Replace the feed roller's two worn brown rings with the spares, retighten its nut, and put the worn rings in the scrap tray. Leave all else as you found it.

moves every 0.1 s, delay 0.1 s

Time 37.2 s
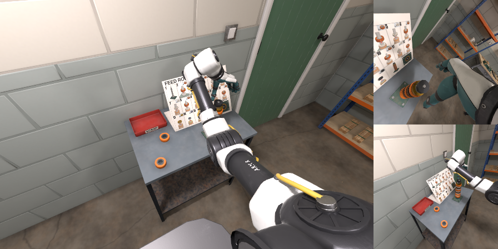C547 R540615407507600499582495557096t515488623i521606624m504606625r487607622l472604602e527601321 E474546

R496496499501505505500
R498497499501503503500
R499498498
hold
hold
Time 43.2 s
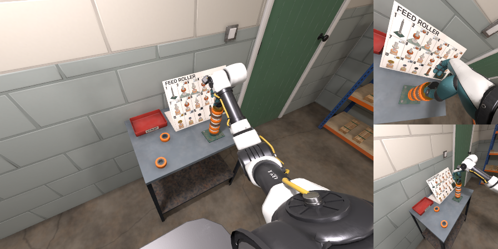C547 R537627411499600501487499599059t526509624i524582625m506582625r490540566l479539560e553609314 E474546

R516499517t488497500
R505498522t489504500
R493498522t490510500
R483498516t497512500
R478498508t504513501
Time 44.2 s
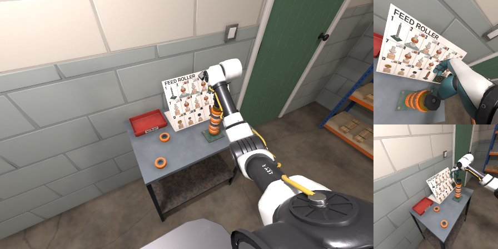C547 R532626414500600501487499599040t520528623i524582625m506582625r490540566l479539560e547607316 E474546

R521502483t502480502
R523501496t496483501
R521500507t495489500
R513499517t493496500
R504498521t492503500
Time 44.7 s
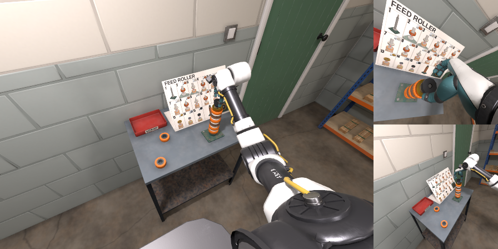C547 R540627413500600500487500599068t525500624i524582625m506582625r490540566l479539560e553607315 E474546

R493497521t491510500
R484498518t495515500
R477498509t502516500
R475498498t509514501
R479498485t515509502
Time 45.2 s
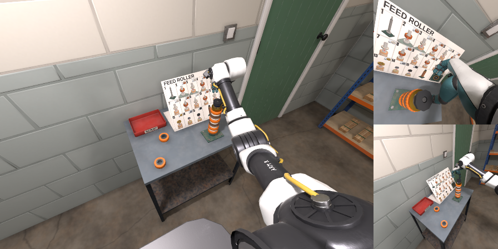C547 R536626420500600500486500599055t500513622i524582625m506582625r490540566l479539560e545602320 E474546

R486500476t516500502
R499501472t515490502
R511502475t509484502
R521501485t503482502
R524501496t497484501
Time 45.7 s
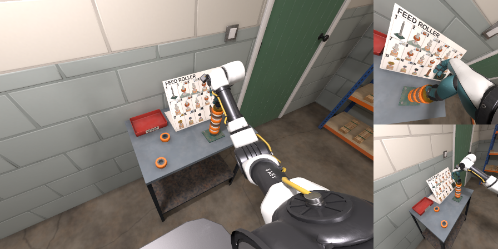C547 R535626411500600501487499599049t525519624i524582625m506582625r490540566l479539560e550608315 E474546

R521500508t496489500
R514500517t494496500
R503498521t493503500
R494498523t491510501
R483498519t493515500
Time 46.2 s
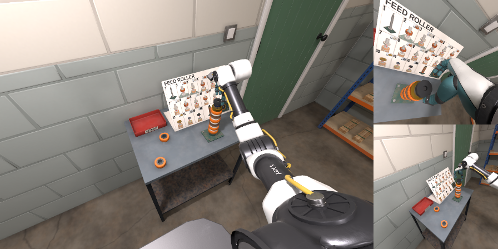C547 R541626417500600499487501599070t516497624i524582625m506582625r490540566l479539560e551605318 E474546

R476499511t500516500
R475499497t507516501
R478499485t514510501
R486500476t515501502
R498500472t515491502
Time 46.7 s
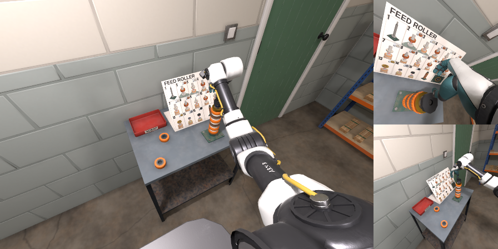C547 R532625416500600501486499599040t512528622i524582625m506582625r490540566l479539560e545605317 E474546

R512501473t509485502
R521501479t500497502i500495500m500495500
R518502485t492508501i500488500m500488500
R510502488t491500500i500488500m501488500
Ri500488500m501488500
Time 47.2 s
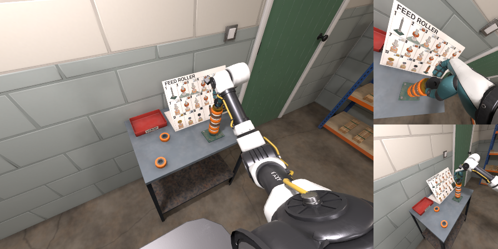C547 R537625408500600500487500599041t520518625i524574625m506574625r490540566l479539560e554609313 E474546

R499500497t498510498i499499500m500498499l500500499
Rt501528493i498491497m499491495r500500498l500500498
Rt504543484i498484494m499485492r500500497l501500497
Rt504542483i498481494m499482492
R500499499500491500500t503536488m500481494r500500497l501501497
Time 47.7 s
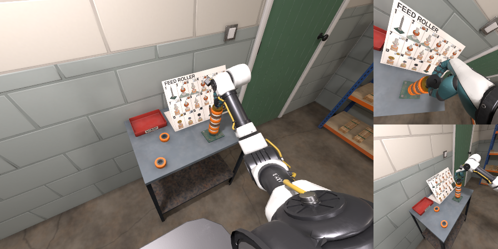C547 R538626407500600500488500599035t516523624i524572625m506572624r491540563l479539557e556610311 E474546

R500499500500470500500r500500497
R501499499500453500500t503535487m500481493l500500498
R501499499500448500500t504540484i498479494m499480492r500500497l500500498
R500499499500452500500t504542482i498478493m499479491l500500498
R499496499500468501500r499501497l500501498
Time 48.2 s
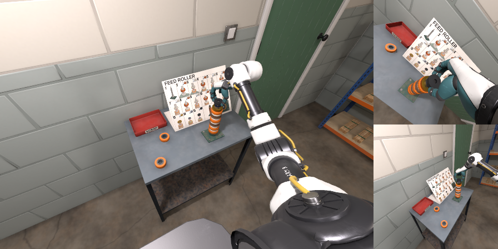C547 R538626407501600500427500568034t516522624i524571625m506571625r491540559l479540554e562601317 E474546

R499494499500485501500m500479492l500501498
R500493498
R500493498
Rr500501499l500501499
hold
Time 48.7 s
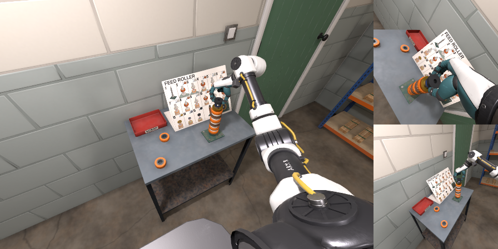C547 R538624407500600500418500557034t515522624i525571625m506572625r490541557l479541552e562598319 E474546

hold
R499491499500501500500r500502499
R498485500500502500500
R494482504500505500500
R489486509500509500500
R482493515500513499500t504535487i496482495m499482493
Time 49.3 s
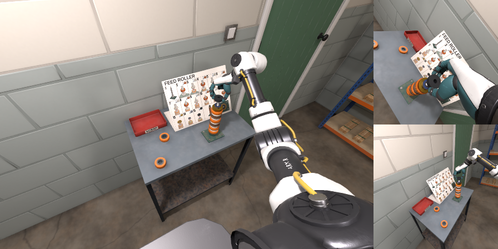C547 R536620408499600500421500562034t515522624i525571625m506572625r490543556l478542551e559597321 E474546

R477502517500516499500t503530490i497485496m499485495
R474513514500517500500t503532489i497484495m499484494
R474522510501519500500t504536487i498481495m500482494
R476529504501520499500t504540484i497479494m500480492
R477533499501520499500t504542482i497478493m500479491
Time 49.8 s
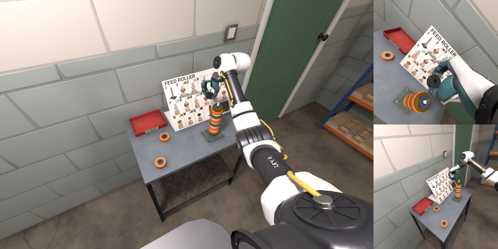C547 R525626416500600499443500582035t516522624i524571625m506572625r490543556l478542551e544601321 E474546

R481534494501520500500
R482536491501520500500m499479492
R485535490500520500500
R486536488500520500500
R488537486500520499500
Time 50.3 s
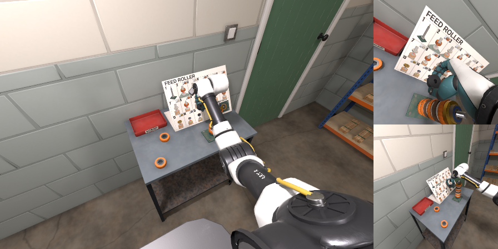C547 R517642414499600500471500596034t516522624i523571625m506572625r490543556l478542551e536611314 E474546

R490537485501520499500
R491536485501520500500
R492536485500520500500
R493535485500519500500
R493536485500519499500
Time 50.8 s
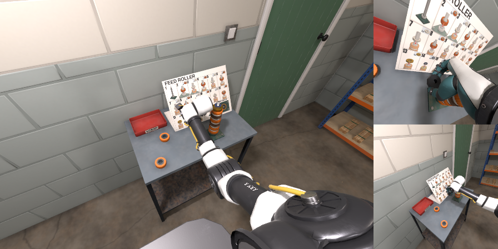C547 R512663406500600500510500600034t516522624i523571625m505572625r490543556l478542551e526619303 E474546

R495533487500518499500
R496530489500517500500
R498525492501514500500
R498521495501510500500
R499516497500505500500
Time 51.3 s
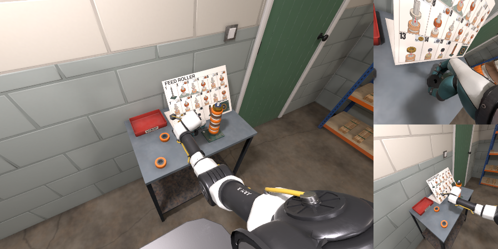C547 R510680401500600500537500593034t516522624i523571625m505572625r490543556l478542551e520619301 E474546

R500512498500502500500t502532489i498483496m500484495
R500507499t500512498i499494499m500494499
R500502499t500499500i500501500m500501500
Rt500497500i500503500m500503500
Rt500496500i500505500m500505500
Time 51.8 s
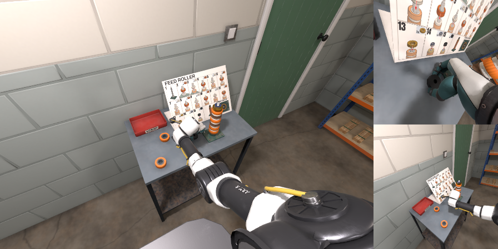C547 R510685402500600500540500592038t516520624i523573625m505573625r490543556l478542551e519618303 E474546

Rt500487500i500513500m500513500r500498504l500500503
Rt500489500m501510500r500499504l500499503
Rt500494500i500505500m501505500r500498507l501498506
Rt499500500l500499503
R500496499r500500504l500500503
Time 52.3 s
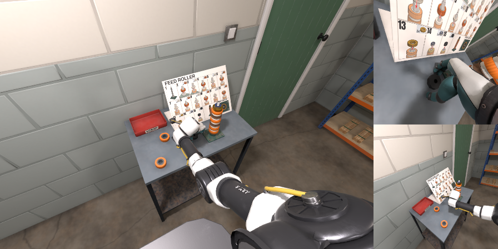C547 R510685401500600500540500592060t516509624i523585625m506584625r490541562l479540556e519618302 E474546

R500488500r500500502l500500502
R500478502501500501500t500494500i500506500m500506500r500500502
R501467511502500503500t500492500i500508500m500508500
R502460521502500505500r500500501l500500501
R504453531503500507500r500500501
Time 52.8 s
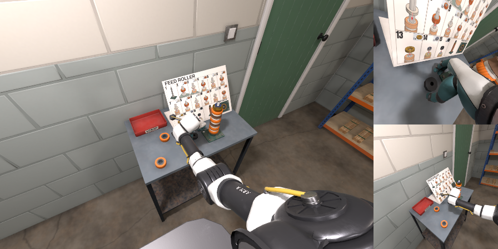C547 R510676405497600502540500592071t515504624i523590625m506590625r490540565l478540558e521617304 E474546

R506452533503500507500
R509450534503500507500l501499501
R510450531503500507500
R513448528503500507500
R517447523503500507500
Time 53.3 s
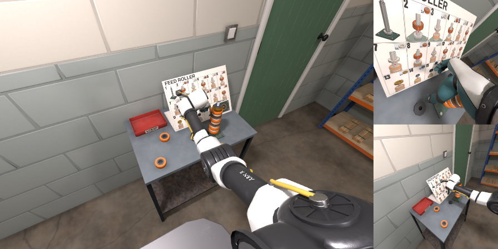C547 R514652421485599506540500592074t515502624i523591625m506591625r490540566l479539560e525606316 E474546

R521447514503500507500
R525448505503500507500
R528453492503500507500
R530461480503500506500
R530474468503500506500
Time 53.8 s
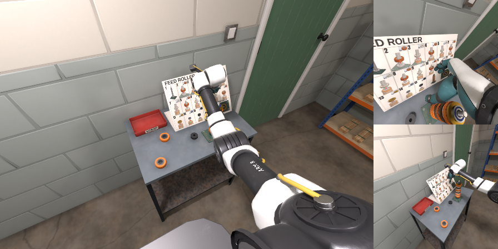C547 R526628425473596512540500591074t515502624i523591625m506591625r490540566l479539560e539605318 E474546

R529487462503500506500
R524504461502500506500
R518517465501500505500
R511528476501500505500
R506532486501499504500
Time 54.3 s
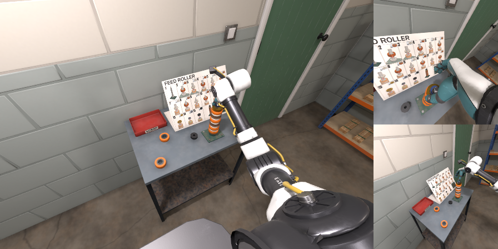C547 R537626410465592516541500591074t515502624i523591625m506591625r490540566l479539560e560613306 E474546

R502528494501499503500
R500519497t500506500i500494500m500494500
R499510499t500512500i500488500m500488500
Rt500512500i500488500m500488500
Rt500511500i500488500m500488500
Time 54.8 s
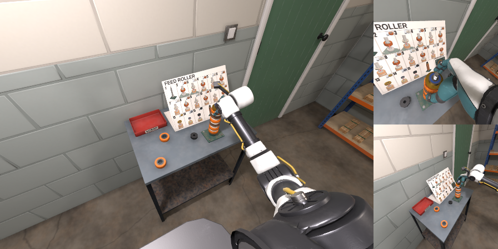C547 R538638406461591517540500592058t515510624i523583625m506583625r490540566l479539560e565617299 E474546

Rt500501500i500499500m500495500
Rt501515498i500493499m500493498r500500499l500500499
Rt503533493i499485498m500486496r500500497l500500497
R499498498t504545486i498478496m499480493l501500497
R499495498i498478495m499479493r500500497
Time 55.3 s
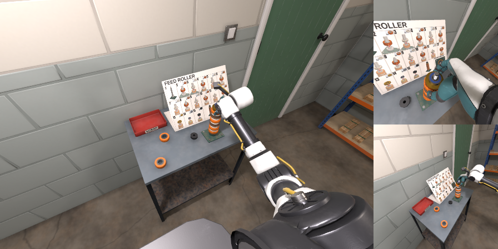C547 R538638407461591517540500592051t515514624i524579625m506579625r490540564l479539558e565617299 E474546

R500488499t504546484i497475494m499476492r500500497l501501497
R500479499
R500470499r500500497l500500498
R499467498i498475494m501476492r500500497l500500498
R500468498
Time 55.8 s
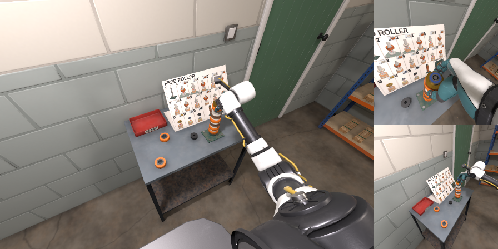C547 R538631406461591517540500592050t515514624i523579625m505579625r490540560l479539554e566615300 E474546

R499472499r500501497l500501498
R500479499
R500486499
Rr499501499l500501499
R499496498
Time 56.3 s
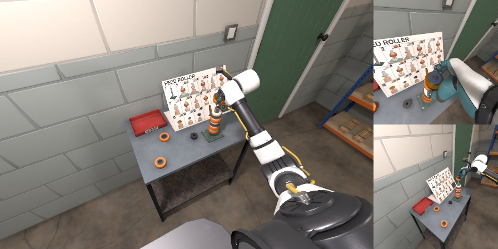C547 R538621406461591517540500592050t515514624i524579625m506579625r490541557l479541552e568611304 E474546

hold
Rr500502499
R500497499
R507496500
R515495501
R523497502
R527501503
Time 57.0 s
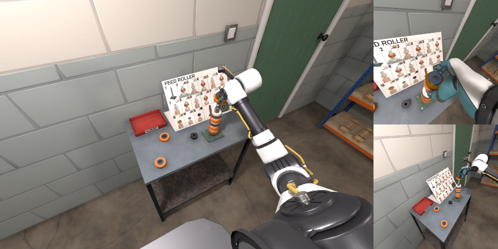C547 R541621407461591517540500592050t515514624i524579625m506579625r490543556l478541551e571610304 E474546

R529510504
R529519504
R527531504
R526540503
R522548502
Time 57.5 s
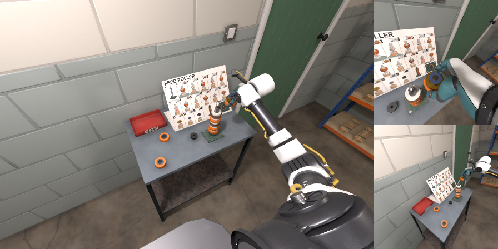C547 R555629410461591517540500592050t515514624i524579625m506579625r490543556l478541551e580605301 E474546

R519551502
R515555501
R512554501
R508550500
R506547500
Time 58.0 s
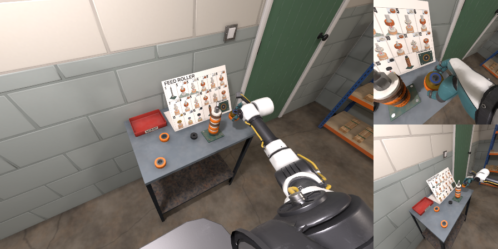C547 R565659411461591516540501592050t514514624i524579625m506579625r490543556l478541551e573612299 E474546

R503541500t506545484i497475494l500501500
R501535499
R500528498
R500522498
R500515499
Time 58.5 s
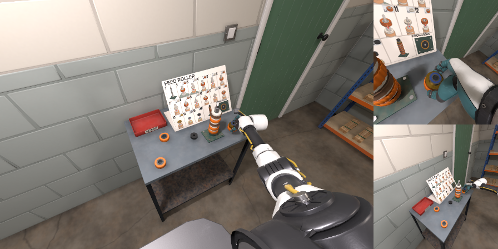C547 R567678412461590516540500592050t515514624i524579625m506579625r490543556l478542551e564613303 E474546

R499511499t504535490i498481496m500482495
R499505498t501513499i499493500m500494499
Rt500499500i500501500m500501500
R500499497t500497500i500503500m500504500
Rt500496499i500505499m500505500
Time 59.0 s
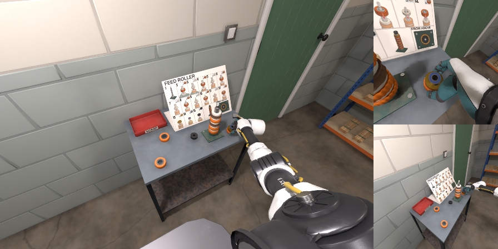C547 R567684412461591517540500592052t516512625i524580626m506579625r490543556l478542551e560612307 E474546

Rt499485499i499516500m500516500r500498503l501498503
Rt499488499i499513500m500518500r500496505l500499503
Rt500494500i500505500m500518500r500499505l500499504
Rt500501500m500511499r500499503l500499502
R499492498r500500502l501498504
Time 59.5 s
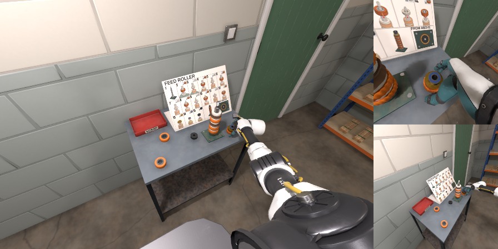C547 R568684412461591517540500592081t515499624i524594626m507597625r490540560l478541554e560612307 E474546

R498482499500498500500i500499500m499502500r500500502
R496467499500493500500m500494501r500500502l501499504
R492455498500487500500t500501500m500490501r500500502l500500502
R487448497500482500500m500490501r500500502
R481445497500480500500r500500502
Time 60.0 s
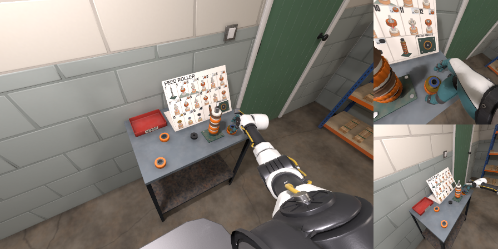C547 R565671412460591512529500596077t515502624i524592626m506595625r490540564l479539559e570611303 E474546

R476445496500479500500m500498500
R472447495500479501500
R468454495500480501500
R465462494500482501500
R465478494499485500500
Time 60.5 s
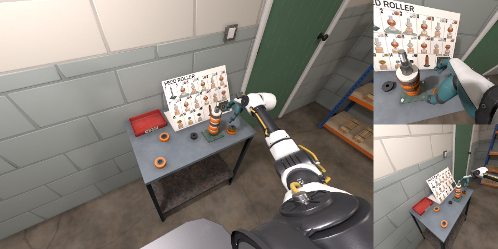C547 R554649410458591499498500600075t515502624i524591626m506591625r490540566l478539559e575606305 E474546

R466492494499488500500
R472501494500493500500
R480504495t500504501i500498500m500498500
R488503496t500514501i500489500m500488500
R494501497500500501500t500513500i500489500
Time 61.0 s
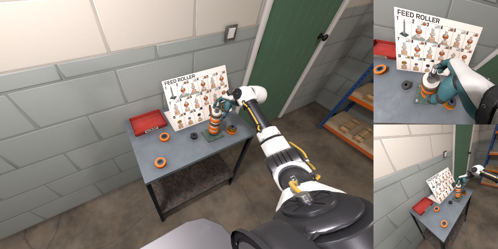C547 R539645407459591492481500598071t515504624i524590626m506590625r490540566l478539559e569608307 E474546

R498499498t500510500i500489500m500488500
Rt500496500i500488500m500488500
Rt501509499i499495500m500495499
Rt502529494i498489498m500489496r500500498l501501498
Rt504546486i498483496m499483493r500500497
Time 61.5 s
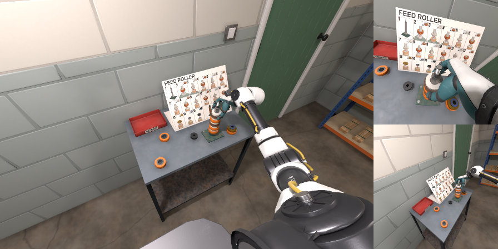C547 R538646407458591492481500598053t515510625i524578626m506578626r490540566l478539559e569608307 E474546

Rt504546485i498480495m499481493l501500497
Rt504546484i498476494m500476492r500500497l500500498
R500493499i498475494r500500497l500500498
R500486499m500476493l500500498
R499477499r500500497l500501498
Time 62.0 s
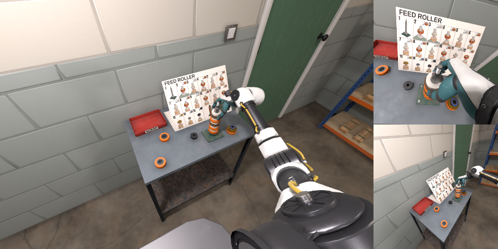C547 R538645407458591492481500598050t515514624i525579625m507579625r490540561l479540555e570607307 E474546

R499469499
R500464499r500501497l500501498
R500462499
R499465499
R499469499t505546484r499501499l500501498
